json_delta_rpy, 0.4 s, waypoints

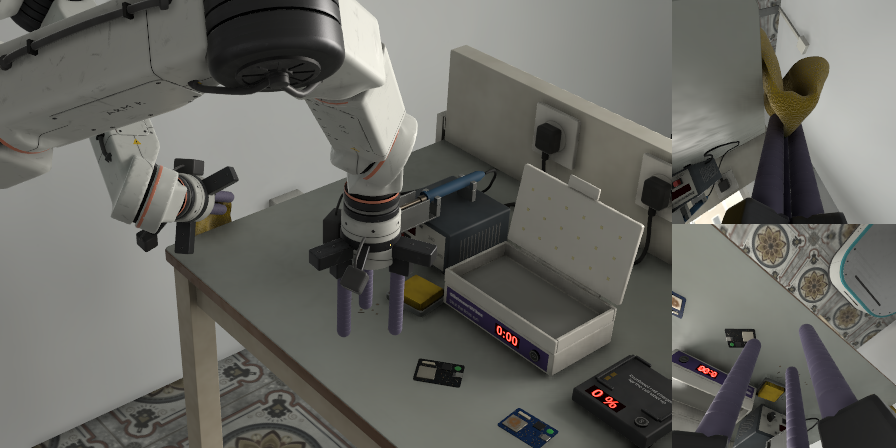R 490 -363 96, 0 0 -100, -100 7 0, 54. L 546 55 40, 74 43 -52, -30 90 32, 8. Camera -214 -1190 919, 52 66 -54, 79 -62 1

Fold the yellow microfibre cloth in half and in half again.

{"right": {"position": {"x": -0.2, "y": 0.4, "z": 0.4}}, "left": {"position": {"x": -5.3, "y": -68.8, "z": -4.2}, "rotation": {"roll": -0.2, "pitch": 0.1, "yaw": -0.2}, "grip": 0.04}}
